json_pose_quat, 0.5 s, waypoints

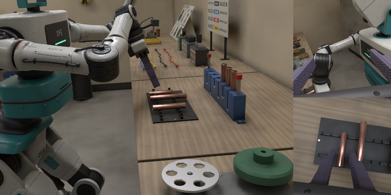R 468 40 68, 34 6 -94, 17 -99 0, 35. L 329 176 390, -26 -94 -21, -96 27 -1, 128. Camera 566 -1045 372, -12 94 -32, 99 10 -6
{"right": {"position": [0.468, 0.040, 0.068], "rotation": [0.013, -0.981, -0.084, -0.176], "gripper": 0.035}, "left": {"position": [0.329, 0.176, 0.390], "rotation": [0.499, 0.467, -0.620, 0.385], "gripper": 0.128}}

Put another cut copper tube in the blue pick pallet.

{"right": {"position": [0.483, 0.043, 0.026], "rotation": [0.014, -0.981, -0.084, -0.176], "gripper": 0.034}}
